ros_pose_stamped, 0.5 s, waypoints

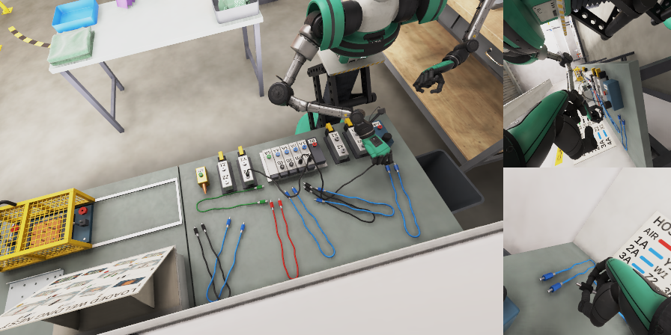R 537 -105 73, 34 15 -93, 90 24 37, 2, tips 19 34 106, 19 58 107, 6 45 62, -10 43 55, -22 42 50. L 332 171 167, 80 -43 -42, 47 88 0, 12, tips 17 -28 106, 17 -66 108, 6 -44 74, -10 -40 66, -21 -39 59. Base. Camera 876 -654 992, -46 3 -89, 25 96 -9
right_pose: {position: {x: 0.5371, y: -0.1053, z: 0.0728}, orientation: {x: 0.594, y: 0.782, z: 0.166, w: 0.092}}
right_gripper: {position: 0.0023}
right_thumb: {thumb_x: 0.0187, thumb_y: 0.0341, thumb_z: 0.1056}
right_index: {index_x: 0.0186, index_y: 0.0581, index_z: 0.1071}
right_middle: {middle_x: 0.0065, middle_y: 0.0447, middle_z: 0.0624}
right_ring: {ring_x: -0.0101, ring_y: 0.0435, ring_z: 0.0555}
right_little: {little_x: -0.0220, little_y: 0.0421, little_z: 0.0505}
left_pose: {position: {x: 0.3325, y: 0.1714, z: 0.1665}, orientation: {x: 0.206, y: 0.818, z: -0.130, w: 0.521}}
left_gripper: {position: 0.0116}
left_thumb: {thumb_x: 0.0172, thumb_y: -0.0282, thumb_z: 0.1060}
left_index: {index_x: 0.0174, index_y: -0.0660, index_z: 0.1081}
left_middle: {middle_x: 0.0061, middle_y: -0.0436, middle_z: 0.0738}
left_ring: {ring_x: -0.0098, ring_y: -0.0401, ring_z: 0.0657}
left_little: {little_x: -0.0211, little_y: -0.0390, little_z: 0.0592}
base: {forward: 0.0000, left: 0.0000, turn_left: 0.000}

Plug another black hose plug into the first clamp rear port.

right_pose: {position: {x: 0.5546, y: -0.1316, z: 0.1077}, orientation: {x: 0.508, y: 0.802, z: 0.206, w: 0.238}}
right_gripper: {position: 0.0000}
right_thumb: {thumb_x: 0.0193, thumb_y: 0.0409, thumb_z: 0.1019}
right_index: {index_x: 0.0198, index_y: 0.0522, index_z: 0.1045}
right_middle: {middle_x: 0.0065, middle_y: 0.0447, middle_z: 0.0623}
right_ring: {ring_x: -0.0104, ring_y: 0.0428, ring_z: 0.0557}
right_little: {little_x: -0.0216, little_y: 0.0421, little_z: 0.0504}
left_pose: {position: {x: 0.3324, y: 0.1714, z: 0.1666}, orientation: {x: 0.206, y: 0.818, z: -0.130, w: 0.522}}
left_gripper: {position: 0.0118}
left_thumb: {thumb_x: 0.0173, thumb_y: -0.0279, thumb_z: 0.1062}
left_index: {index_x: 0.0179, index_y: -0.0662, index_z: 0.1082}
left_middle: {middle_x: 0.0063, middle_y: -0.0435, middle_z: 0.0740}
left_ring: {ring_x: -0.0099, ring_y: -0.0407, ring_z: 0.0654}
left_little: {little_x: -0.0213, little_y: -0.0393, little_z: 0.0586}
